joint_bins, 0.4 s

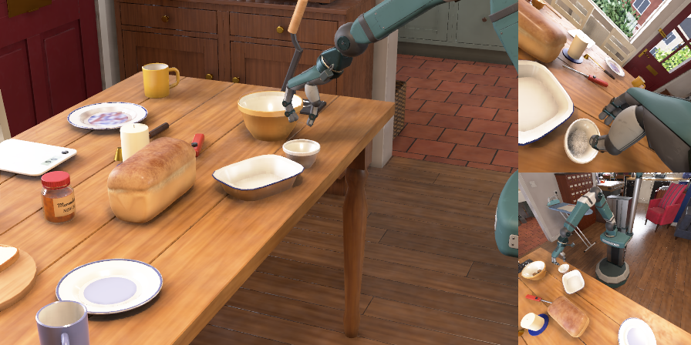R joints 12 23 103 16 1, 648 -104 122, 4 1 -100, 98 -22 3, 33, tips 15 23 124, 21 70 125, 4 71 125. Torso joints 480. Camera -53 1678 813, 38 -83 -40, -91 -41 -1

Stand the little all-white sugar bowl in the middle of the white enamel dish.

130 132 120 138 125 87 128 128 128 128 128 128 128 128 128 128
